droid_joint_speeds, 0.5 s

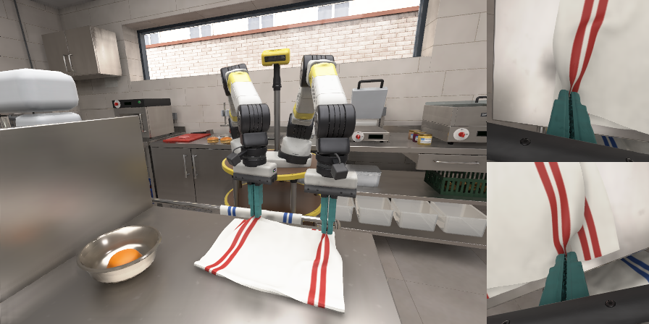R joints -22 55 2 66 -11 63 39, 693 97 925, 0 0 -100, -17 -99 0, 2. L joints 7 48 -6 69 -5 61 -13, 718 286 919, -1 0 -100, -7 -100 0, 2. Camera 1265 266 1232, -91 -32 -26, -32 95 -4

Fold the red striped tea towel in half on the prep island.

[0.07, -0.21, -0.01, -0.01, -0.11, -0.21, -0.23, 1.00, -0.09, -0.21, 0.01, -0.01, 0.01, -0.19, 0.09, 1.00]
